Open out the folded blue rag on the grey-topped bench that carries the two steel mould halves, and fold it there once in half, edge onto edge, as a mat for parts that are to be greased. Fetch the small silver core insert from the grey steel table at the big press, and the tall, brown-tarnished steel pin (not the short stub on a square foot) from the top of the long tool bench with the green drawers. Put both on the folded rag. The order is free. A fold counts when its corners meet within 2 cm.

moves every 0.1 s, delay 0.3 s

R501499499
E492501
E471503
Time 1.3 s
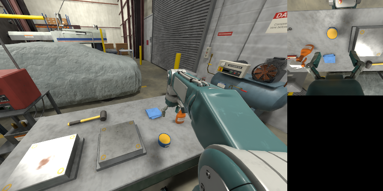C530 R537583344501600500406500466070 E480531

E440506
E407509
E379512
E358514
E347515
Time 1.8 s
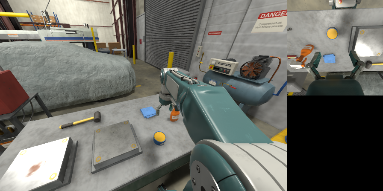C531 R519583348501600500412500452070 E472531

E347515
E358514
E379512
E409509
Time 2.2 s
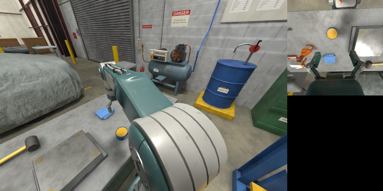C535 R448582337501600500454500411070 E437535

E444505
hold
hold
hold
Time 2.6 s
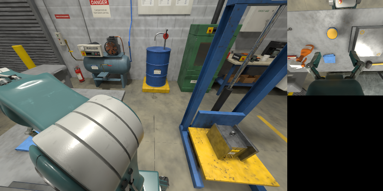C537 R404581301501600500500500400070 E410537

hold
hold
hold
R497478494500500501500
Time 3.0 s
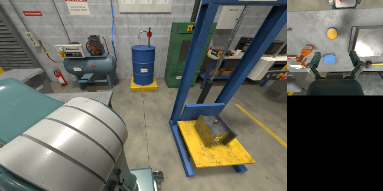C538 R397581292501600500509500400070 E405538

R494460485500500502500
R489461471499500508500
R485472459498500513500
R483477452498500516500
R482479450498501516500
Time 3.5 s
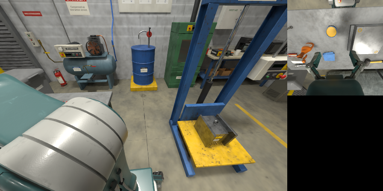C538 R396572289499600501509501400070 E405538

R481480449498500515500
R483482453498500514500
R490488470498500509500
R497495489
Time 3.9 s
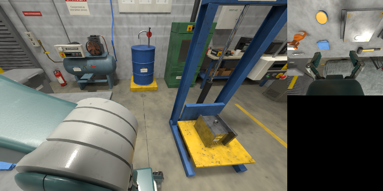C538 R388562270478598499509501400070 E405538

hold
hold
hold
hold
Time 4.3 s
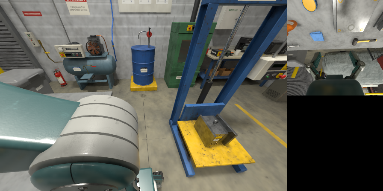C538 R384557256466594497508500400070 E405538

R500498502
R501498503
R501498502
hold
hold
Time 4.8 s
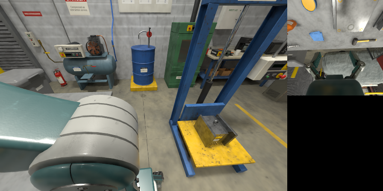C538 R384557257466594497509500400070 E405538

hold
B499498500
B497492500
B493484500
B490474499
B486466499
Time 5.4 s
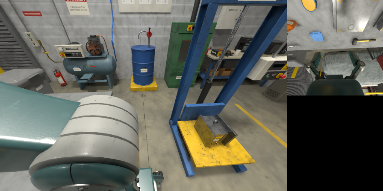C538 R384557257466594497509500400070 E405538

B483458499
B481452499
B479447498
B477443498
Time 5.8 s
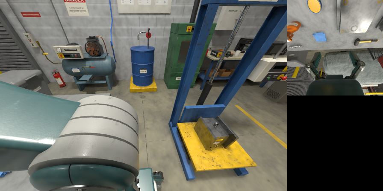C537 R384557258466594497509500400070 E405538

B475440499
B474437499
B474436498
B474435498
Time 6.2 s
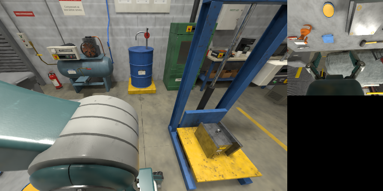C537 R384557258466594497509500400070 E405538

B474436498
B475438498
B476442499
B478447499
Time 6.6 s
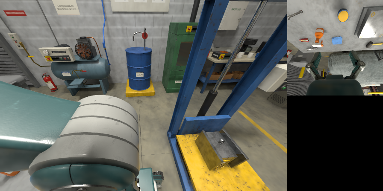C538 R384557257466594497509500400070 E405538

B481453499
B484460499
B487467499
B489475499
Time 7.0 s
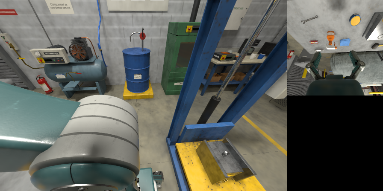C538 R384557257466594497509500400070 E405538

B493483499
B497492500
B499496500
B500492500
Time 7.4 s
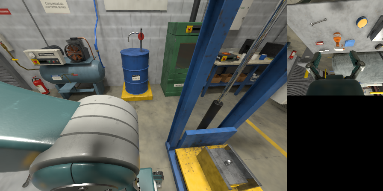C538 R384557256466594497509500400070 E405538

B500484500
B500475500
B499467500
B499461500
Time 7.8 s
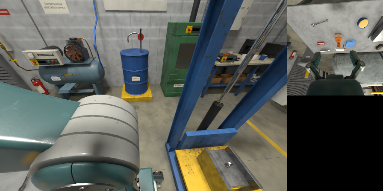C538 R384557256466594497509500400070 E405538

B498456500
B498451499
B498445499
B499441500
